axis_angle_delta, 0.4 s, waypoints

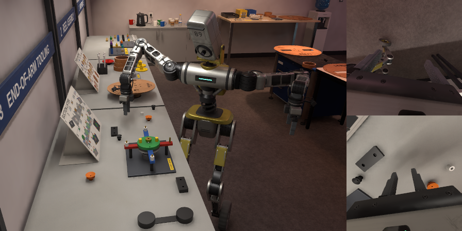R 174 -462 90, 1 -1 -100, -99 -15 -1, 36. L 199 470 187, 0 0 -100, 99 15 0, 110. Base. Camera 1658 371 877, -85 -30 -43, -35 94 2

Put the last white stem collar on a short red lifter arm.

right position: -16.1 2.4 -3.2; rotation: 0.08 0.12 0.99 2.4
left position: 0.0 0.0 0.0
base: 0.0 0.0 0.0
